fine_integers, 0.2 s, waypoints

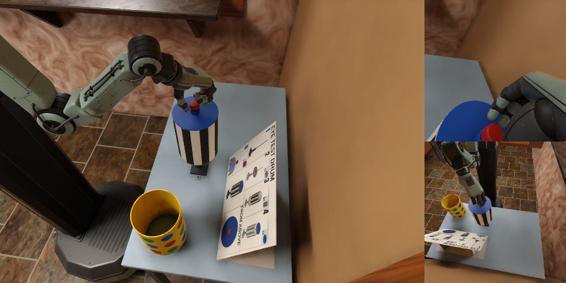R 541 206 1132, 0 -1 -100, 64 77 0, 40, tips 20 26 149, 31 86 150, 8 86 150, -13 49 80. Camera 760 -339 1715, -17 57 -80, 96 27 -1
54132,20640,113219,10615,29500,-67,4014,1974,2640,14863,3062,8576,14983,799,8553,14979,-1338,4863,7975

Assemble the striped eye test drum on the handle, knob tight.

54126,20656,113210,5479,30942,13,3991,1925,2612,14865,3061,8556,14979,798,8558,14975,-1340,4873,7908
